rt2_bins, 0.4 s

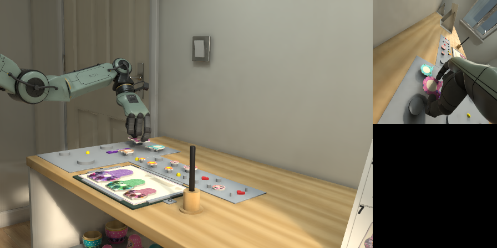R 699 -281 831, 0 0 -100, -51 -86 0, 31, tips 21 22 131, 22 90 132, 8 54 76, -14 52 68. Camera -414 -1090 1140, 86 48 -18, 49 -87 3

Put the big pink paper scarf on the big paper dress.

0 90 93 129 127 128 152 220 128 128 128 128 128 128 128 128 128 128 128 128
